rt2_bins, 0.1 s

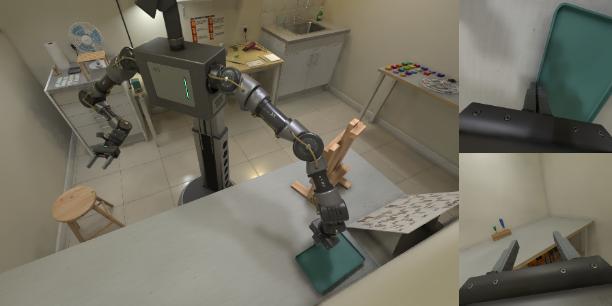R 475 -273 220, 94 34 0, 34 -94 0, 70. L 289 776 32, 1 1 -100, 59 81 1, 2. Base. Camera 759 598 975, -61 -32 -73, -44 90 -2

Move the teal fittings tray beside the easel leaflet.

0 128 128 128 128 128 128 94 128 128 126 128 128 128 255 128 128 128
